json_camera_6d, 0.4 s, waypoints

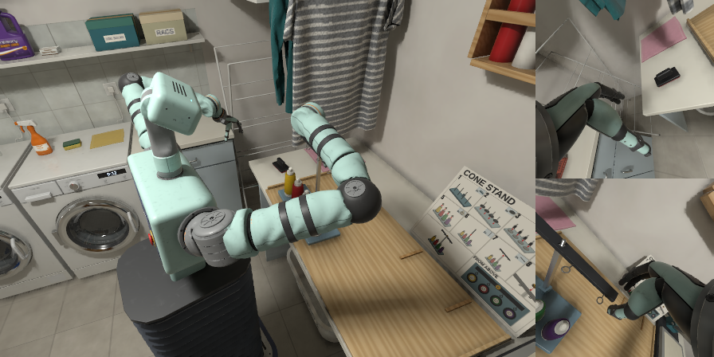R 208 -52 910, 8 79 61, 94 -27 22, 38, tips 13 14 105, 20 65 106, 6 65 105. L -156 -198 1330, 6 80 60, -63 49 -60, 81, tips 13 10 103, 18 -89 104, 3 -90 105. Base. Camera 861, -6 -80 -60
{"right": {"position": [0.208, -0.052, 0.910], "rotation": [-0.341, -0.556, 0.758, 0.937, -0.269, 0.224], "gripper": 0.038, "thumb": [0.013, 0.014, 0.105], "index": [0.020, 0.065, 0.106], "middle": [0.006, 0.065, 0.105]}, "left": {"position": [-0.156, -0.198, 1.330], "rotation": [0.773, 0.344, -0.533, -0.632, 0.492, -0.599], "gripper": 0.081, "thumb": [0.013, 0.010, 0.103], "index": [0.018, -0.089, 0.104], "middle": [0.003, -0.090, 0.105]}, "base": [0.000, 0.000, 0.000]}

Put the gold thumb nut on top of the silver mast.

{"right": {"position": [0.226, 0.026, 0.860], "rotation": [-0.364, -0.547, 0.753, 0.929, -0.272, 0.252], "gripper": 0.039, "thumb": [0.013, 0.013, 0.105], "index": [0.020, 0.065, 0.106], "middle": [0.006, 0.065, 0.105]}, "left": {"position": [-0.156, -0.198, 1.331], "rotation": [0.773, 0.345, -0.533, -0.632, 0.492, -0.599], "gripper": 0.081, "thumb": [0.013, 0.010, 0.103], "index": [0.018, -0.089, 0.104], "middle": [0.003, -0.089, 0.105]}, "base": [0.000, 0.000, -0.001]}
